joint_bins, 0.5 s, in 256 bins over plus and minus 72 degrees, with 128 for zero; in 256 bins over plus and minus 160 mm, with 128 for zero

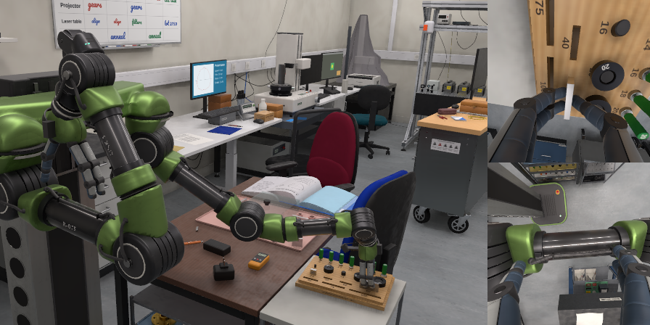R joints 2 78 132 1 110 -1, 252 -229 1261, 0 0 -100, 100 0 0, 126, tips 0 -75 146, 12 74 147, -12 74 147. L joints 21 49 52 -34 -81 -105, 723 515 792, 15 -3 -99, -5 100 -4, 3, tips 0 10 145, 12 -10 147, -12 -10 146. Torso joints 469. Base. Camera 978 -836 1586, -45 84 -29, 88 48 3

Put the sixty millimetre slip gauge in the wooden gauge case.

128 128 128 128 128 128 255 128 128 128 128 128 128 128 128 128 128 131 121 127 129 129 0 128 129 128 128 128 128 128 129 127 128 128 128 128
